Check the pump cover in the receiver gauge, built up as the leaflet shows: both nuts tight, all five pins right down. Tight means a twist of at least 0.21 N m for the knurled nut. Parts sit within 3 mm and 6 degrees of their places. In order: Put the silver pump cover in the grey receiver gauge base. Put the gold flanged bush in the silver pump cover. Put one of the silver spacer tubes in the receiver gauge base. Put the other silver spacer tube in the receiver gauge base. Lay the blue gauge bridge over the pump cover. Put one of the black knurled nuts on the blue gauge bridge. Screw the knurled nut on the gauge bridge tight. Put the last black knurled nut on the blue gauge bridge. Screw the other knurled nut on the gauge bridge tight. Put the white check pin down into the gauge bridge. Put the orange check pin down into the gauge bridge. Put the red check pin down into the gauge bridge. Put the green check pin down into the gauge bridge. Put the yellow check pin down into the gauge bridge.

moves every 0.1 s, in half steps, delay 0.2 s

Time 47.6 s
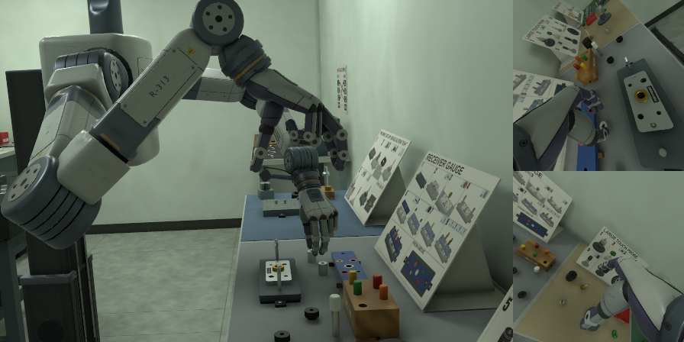C509 R513530445500600500600500498096t515488623i523606624m506606625r490540566l479539559e431536427 L532600567501600500474500597036t515479624i524427626m507427625r490460566l478460559e501507655

L503518503
L501506498
hold
hold
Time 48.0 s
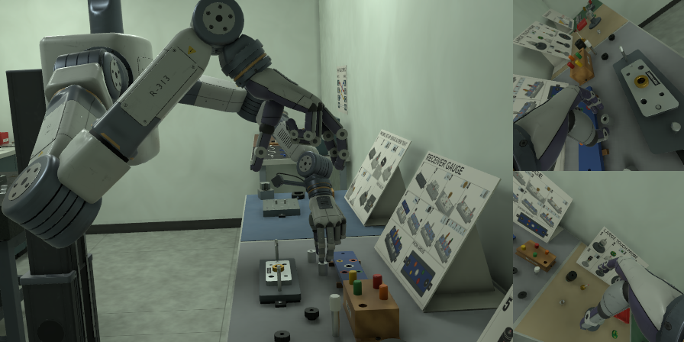C509 R514529446500600500600500498096t515488623i523606624m506606625r490540566l479539559e431536427 L535605569500600500485500599036t515479624i524427626m507427625r490460566l478460559e499516654

hold
hold
L500514500t500495500i500506500m500505500
L500528500
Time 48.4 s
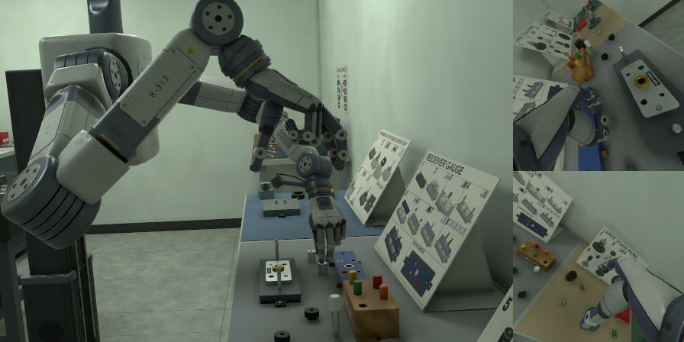C509 R513530445500600500600500498096t515488623i523606624m506606625r490540566l479539559e431536427 L535605569500600500485500599036t515479624i524427626m507427625r490460566l478460559e499516654

L498530499t500495500i500506500m500506500
L500524500t500496500i500506500m500506500
L500514500502500499500t500496500i500506500m500506500
Lt500496500i500506500m500506500
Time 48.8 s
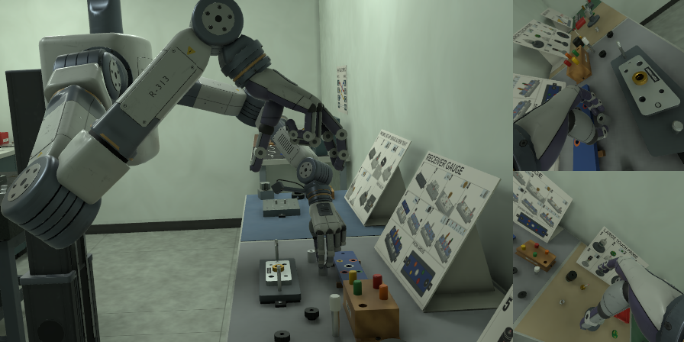C509 R513530445500600500600500498096t515488623i523606624m506606625r490540566l479539559e431536427 L535610569500600500485500599026t515474624i524433626m507433626r490460566l478460559e499519653

L500500500500500500500t500496500i500506500m500506500
Lt500501500i500507500m500501500
Lt500495499i499503499m499502499
Lt501488496i499504497m499505497r500500498l501500498
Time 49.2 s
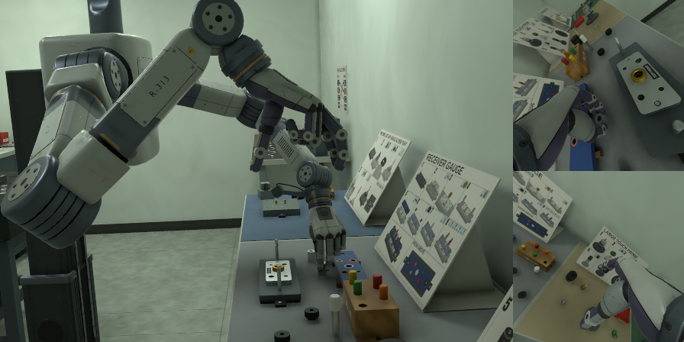C509 R514530445500600500600500498096t515488623i523606624m506606625r490540566l479539559e431536427 L535611569500600500485500599016t515471625i524440626m507439626r490460566l478460559e499520652

Lt501485496m500506497r500500497
Lt501487497i499505498l501500497
Lt501488497i498507499m500506498r500500497
L500494500i498507498r500500497l500500498
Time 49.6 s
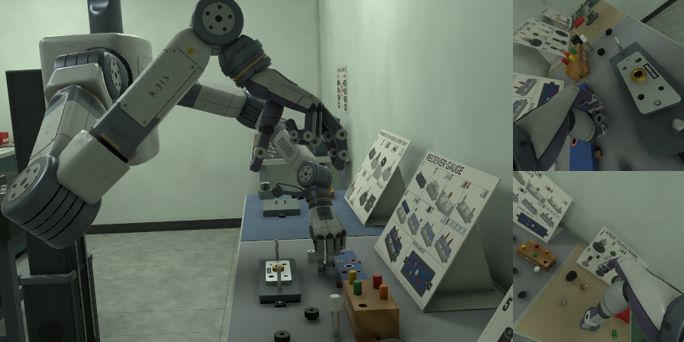C509 R514530445500600500600500498096t515488623i523606624m506606625r490540566l479539559e431536427 L535611569500600500485500599014t515469624i524441625m506440625r490460564l479460558e499520653

L500486500t501487496m499507497r500500497l500500498
L500470500r500500497l500499498
L498452499l500499498
L496430493t501486496i499508498r500499498l500499498e507448512
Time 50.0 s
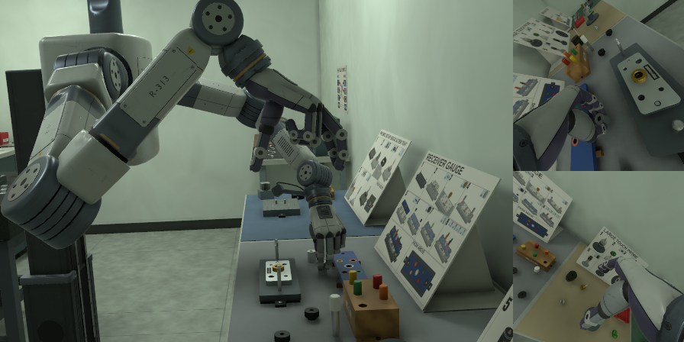C509 R514530445500600500600500498096t515488623i523606624m506606625r490540566l479539559e431536427 L535610569500600500485500599014t515469624i524441626m506440626r491460560l479460555e499519653

L488418484t501484495i499508497m500508497l500499498e510438507
L474422466t501483495i499509497r499499498
L460436449i498509497r499499499l500499499
L448456435
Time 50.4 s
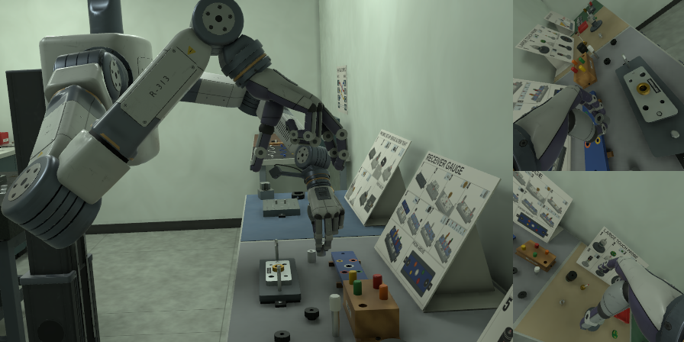C509 R514530446500600500600500498096t515488623i523606624m506606625r490540566l479539559e431536427 L534597567500600500485500599013t515469624i524441626m506440625r491459558l479459552e500509655

L442476427r500498499
L440490425
L438496424
L438502424
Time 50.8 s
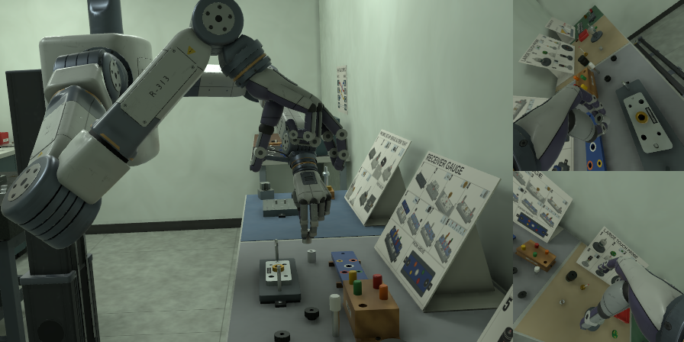C509 R513530445500600500600500498096t515488623i523606624m506606625r490540566l479539559e431536427 L524587555500600500485500599013t515469624i524441626m506440626r490458556l478458551e504501649

L442504427
L456514448
L475522470
L491518487e502512486
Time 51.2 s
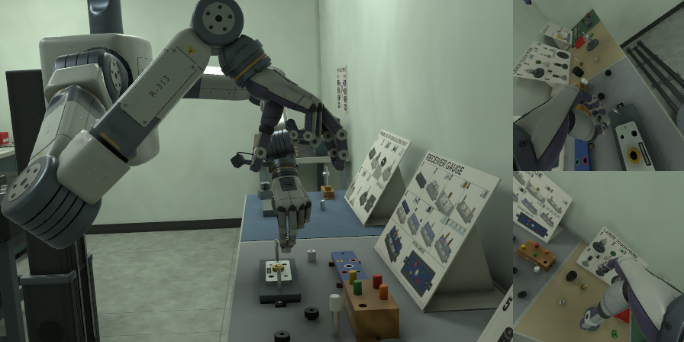C509 R514530445500600500600500498096t515488623i523606624m506606625r490540566l479539559e431536427 L511587538500600501485499599013t515469624i524441626m506440626r490457556l478458551e508505638

L497510497
hold
hold
hold
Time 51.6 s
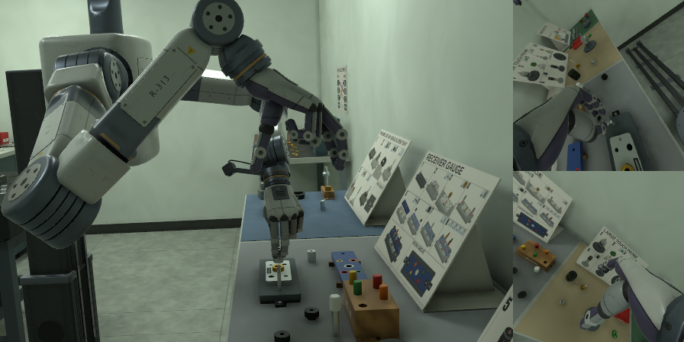C509 R514530445500600500600500498096t515488623i523606624m506606625r490540566l479539559e431536427 L508590534500600500485500599013t515469624i524441626m506440626r490457556l478458551e509509634

L501500498499500498500
L499502496497500497500
L499504498
L498504499
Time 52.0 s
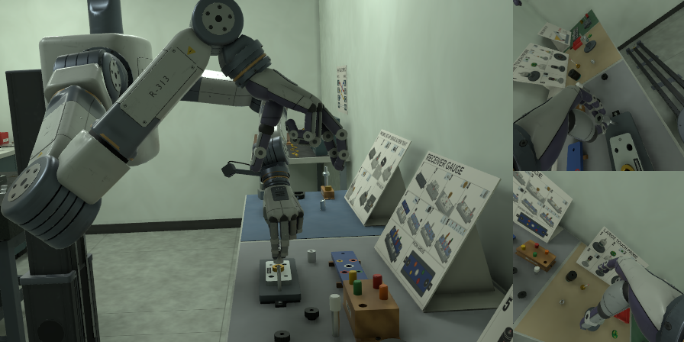C509 R514530445500600500600500498096t515488623i523606624m506606625r490540566l479539559e431536427 L508591534501600500485500599013t515469624i524441626m506440626r490457556l478458551e508510634

L500504500
L500506500
L500506500
L500506500
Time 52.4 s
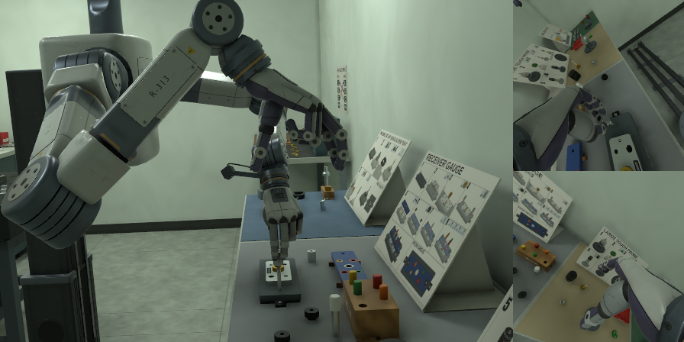C509 R514530445500600500600500498096t515488623i523606624m506606625r490540566l479539559e431536427 L507591534501600499485501599013t515469624i524441626m506440626r490457556l478458551e508511634

L500506500
L500508500
L500516500
L500524500
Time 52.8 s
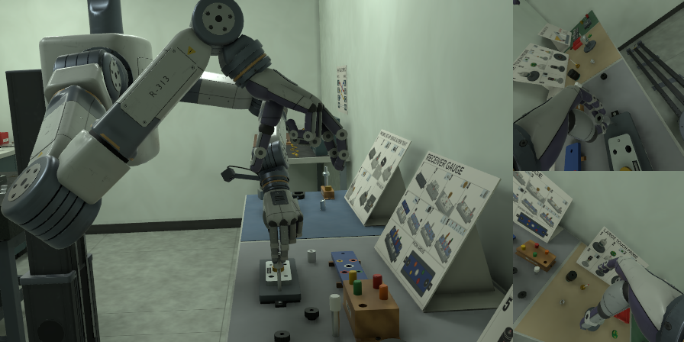C509 R514530445500600500600500498096t515488623i523606624m506606625r490540566l479539559e431536427 L507593534501600499485501599013t515469624i524441626m506440626r490457556l478458551e508512634

L500530500
L500530500
L500530500
L500528500
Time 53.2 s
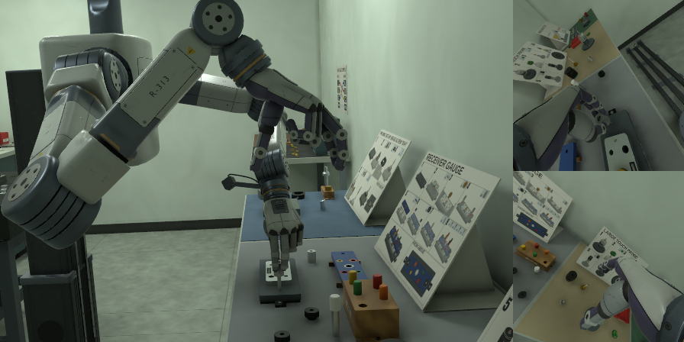C509 R514530445500600500600500498096t515488623i523606624m506606625r490540566l479539559e431536427 L507598534501600499485501599013t515469624i524441626m506440626r490457556l478458551e507516633

L500528500
L500528500
L500520500
L500510500
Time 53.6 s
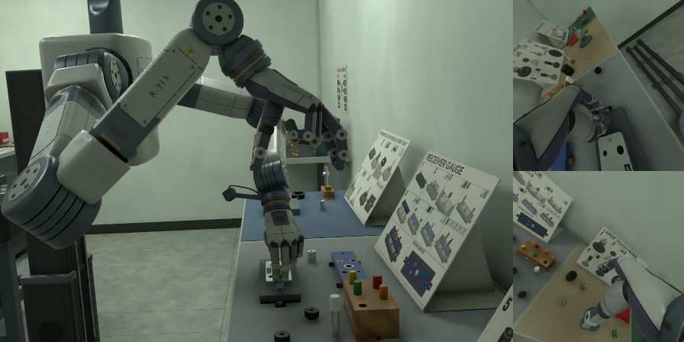C509 R514530445500600500600500498096t515488623i523606624m506606625r490540566l479539559e431536427 L507605534501600499485501599013t515469624i524441626m506440626r490457556l478458551e506520632

L500504500
hold
hold
L500502500t501487496i499507497m500506497
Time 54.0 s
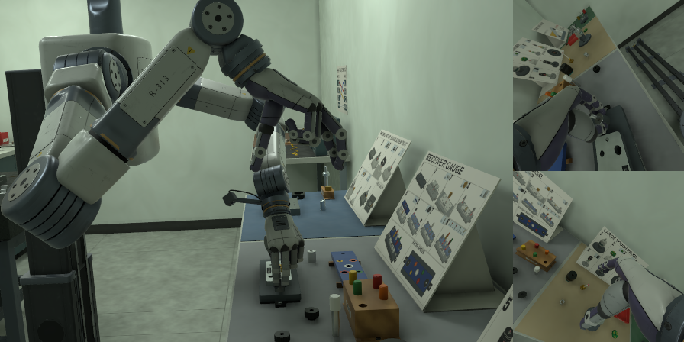C509 R513529446500600500600500498096t515488623i523606624m506606625r490540566l479539559e431536427 L507606534501600499485501599013t515469624i524441626m506440626r490457556l478458551e506522632

L500500500t500496499i500502499m500502499
Lt500501500i500499500m500499500
Lt500503500i500497500m500497500
Lt500505500i500495500m500495500
Lt500508500i499490500m500490500r500500503l501502503
L500498500t500504500i500492500m500493500r500501504l500501503
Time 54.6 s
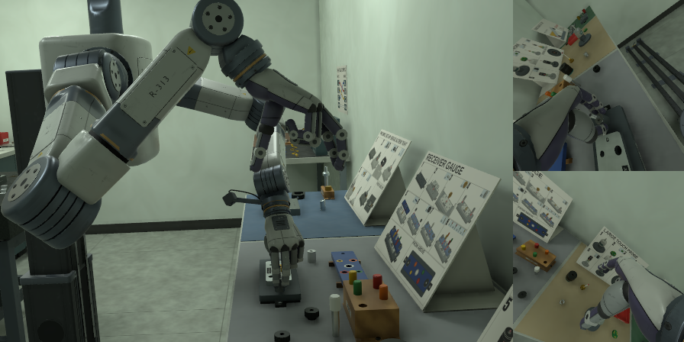C509 R513530445500600500600500498096t515488623i523606624m506606625r490540566l479539559e431536427 L508606534501600499485501599019t515472624i524439625m506438625r490457556l478458551e506522632

Lt500501500i500496500m500497500r500502507l500502505
Ll500501503
L500500500t500499500r500499503l500500503
L500488500t500503500i500497500m500497500r500500502l500500502
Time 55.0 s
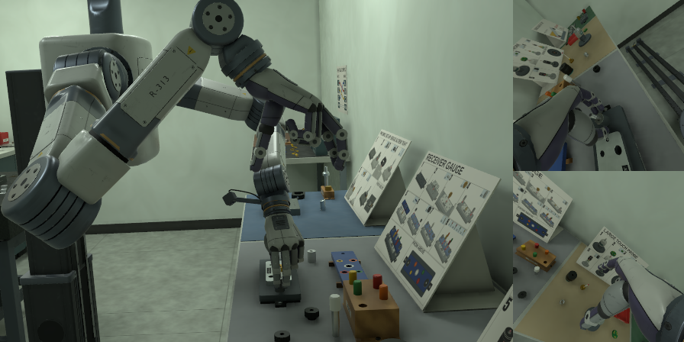C509 R514530445500600500600500498096t515488623i523606624m506606625r490540566l479539559e431536427 L507606534501600499485501599031t515477624i524430625m506430626r490459562l478460556e506522632

L500466500t500503500
L502442501e510458509
L501426504500498500500r500501501l501500501e511444512
L509434526500496500500
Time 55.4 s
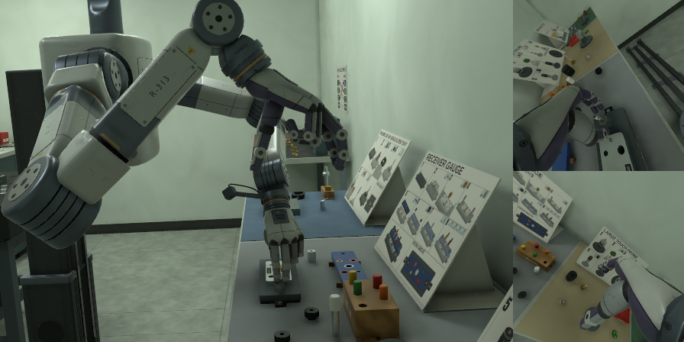C509 R514530445500600500600500498096t515488623i523606624m506606625r490540566l479539559e431536427 L507601534501600499485501599036t515479624i524428625m506428626r490459565l478460558e506520633

L525460559500496500500
L536482587502494501500l500501501
L537494596501492502500
L537500598499494502500
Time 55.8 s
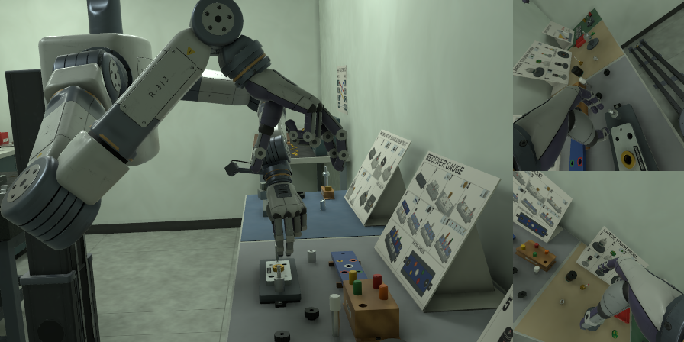C509 R513530445500600500600500498096t515488623i523606624m506606625r490540566l479539559e431536427 L511590542502600499482501598037t515479624i524427625m506427626r490460566l479460559e507509640

L539500596500494500500e472460563
L537500596502494501500e472458556
L539502596502492501500e467470557
L538508594501492502500e460498559
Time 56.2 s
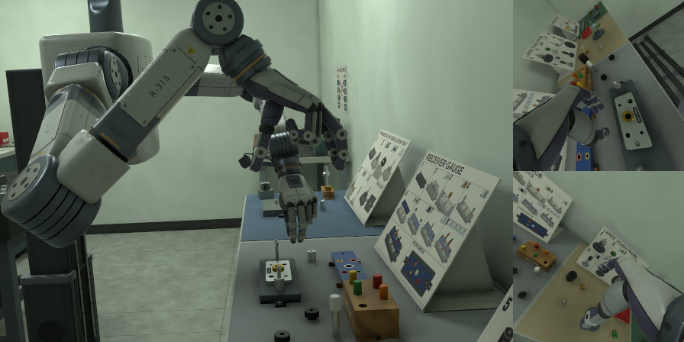C509 R514529445500600500600500498096t515488623i523606624m506606625r490540566l479539559e431536427 L519589563501600499477501597037t515479624i524427625m506427626r490460566l479461560e501502655

L540512594501494502500
L535532589502494501500
L531552575500494500500
L520562554500494500500
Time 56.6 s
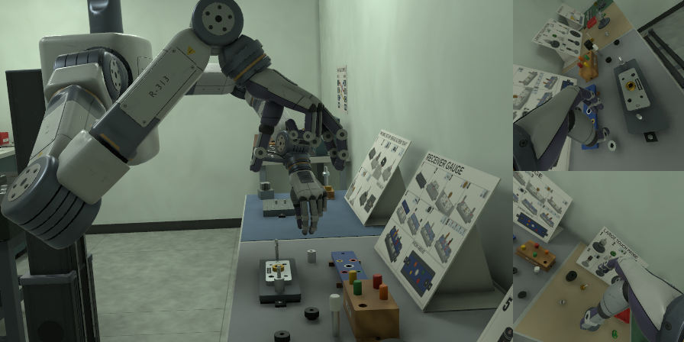C509 R514530445500600500600500498096t515488623i523606624m506606625r490540566l479539559e431536427 L527592583500600500472500596037t515479624i524427625m506427626r490460566l479461560e493499668

L511556528502496501500
L506540510502498501500
L501522502
hold
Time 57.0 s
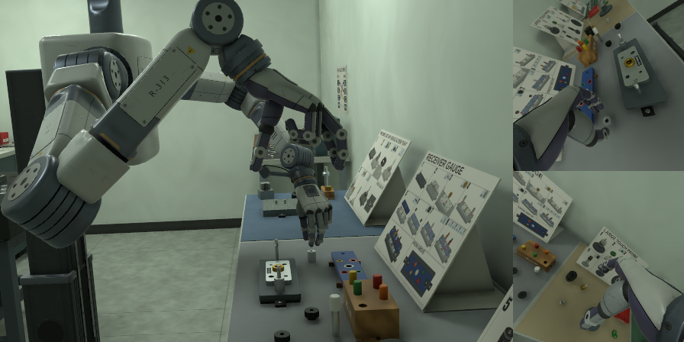C509 R514529446500600500600500498096t515488623i523606624m506606625r490540566l479539559e431536427 L531603593500600500468500595037t515479624i524427625m506427626r490460566l479461560e488507672

hold
L500500500
hold
hold
L501514498t500495500i500505500m500506500
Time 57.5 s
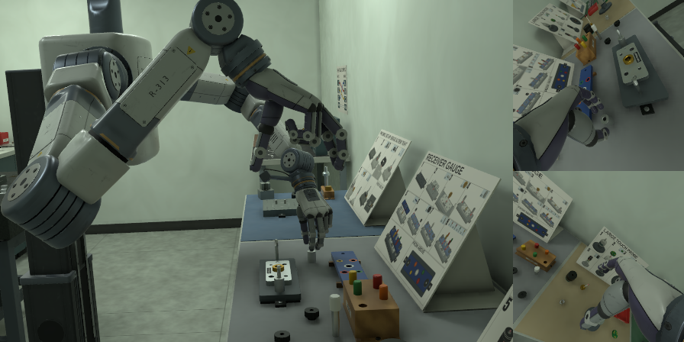C509 R513530445500600500600500498096t515488623i523606624m506606625r490540566l479539559e431536427 L531605593500600500468500595037t515479624i524427625m506427626r490460566l479461560e488509671

L501528496e507512490
L501530498t500495500i500505500m500506500
L500522500499500498500t500496500i500506500m500506500
L500514500t500496500i500505500m500506500
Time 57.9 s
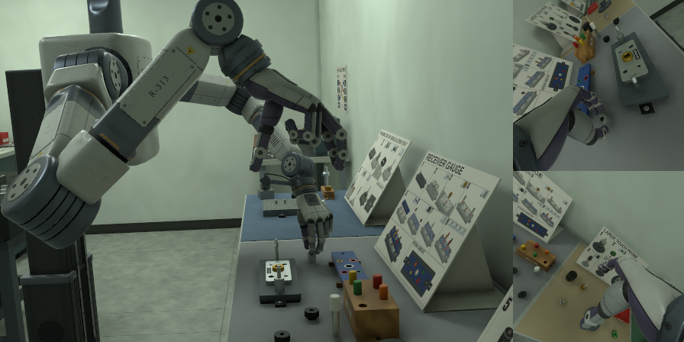C509 R513530445500600500600500498096t515488623i523606624m506606625r490540566l479539559e431536427 L531609593500600500468500595028t515475624i524432626m506433626r490460566l479461560e489511670

Lt500496500i500506500m500506500
L500502500t500495500i500506500m500506500
Li500506500m500501500
Lt500497499i499502499m500503498
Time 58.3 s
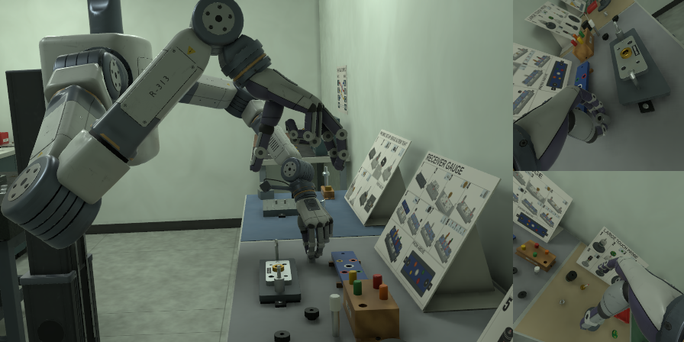C509 R513530445500600500600500498096t515488623i523606624m506606625r490540566l479539559e431536427 L531611593501600500468501595017t515471625i524438626m506439626r490460566l479461560e489513670

Lt501490497i499504498m500505497r500500499l500499498
Lt501487496i499506498m500507497r500500497l501500497
Li499506498l501499497
L500498500r500500497l501499497
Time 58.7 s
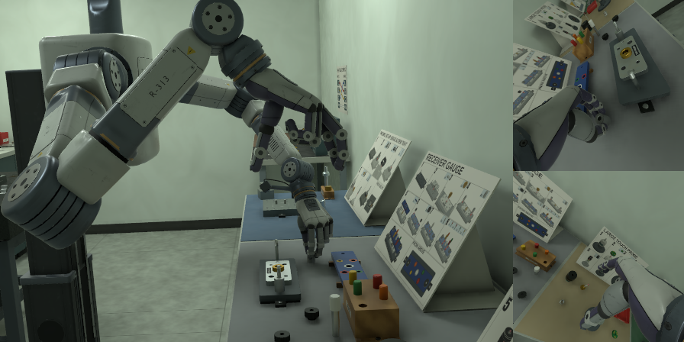C509 R514530445500600500600500498096t515488623i523606624m506606625r490540566l479539559e431536427 L531611593501600500468500595015t515470624i524440625m507441625r490460565l478461559e489513670

L500494500r500500497
L500486500r500500497l500500498
L500470500
L500454500r500499497l500500498
